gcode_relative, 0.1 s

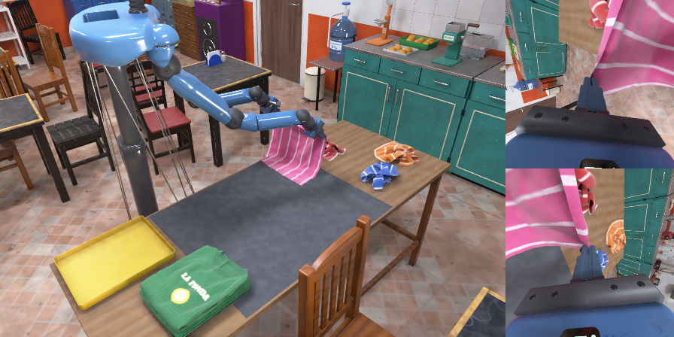R 789 -276 1030, 66 23 -71, 67 23 70, 2. L 684 26 1048, 68 22 -70, -66 -23 -71, 2. Base. Camera -120 -1742 1981, 28 78 -56, 93 -36 -3

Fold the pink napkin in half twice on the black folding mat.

T1 G91 G1 X0.0 Y0.0 Z0.0 A0.0 B0.0 C0.0 S3.2
T2 G91 G1 X0.0 Y0.0 Z0.0 A0.0 B0.0 C0.0 S0.0
